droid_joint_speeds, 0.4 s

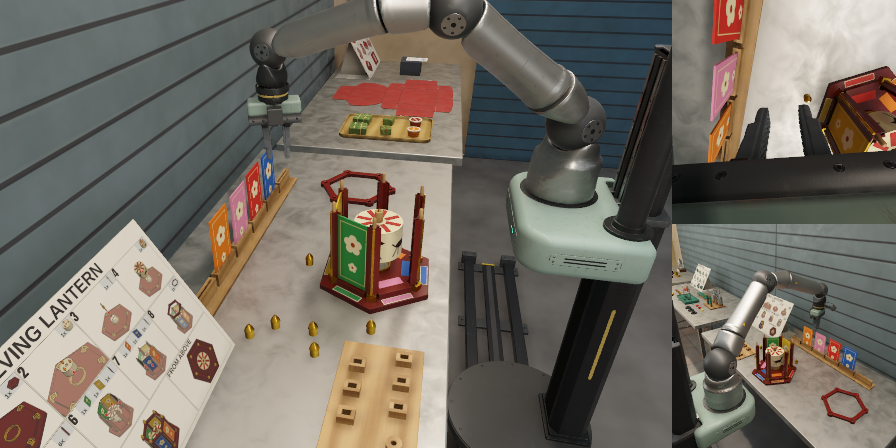R joints -28 48 -34 68 26 72 65, 664 110 1071, -2 0 -100, -94 -34 2, 28. Torso joints 594. Base. Camera 318 1108 1514, 18 -84 -52, -98 -21 0

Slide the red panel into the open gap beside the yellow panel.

[0.50, 0.65, -0.01, -1.01, 0.19, 0.32, 0.56, 0.74, 0.000, 0.000, 0.000, 0.000]
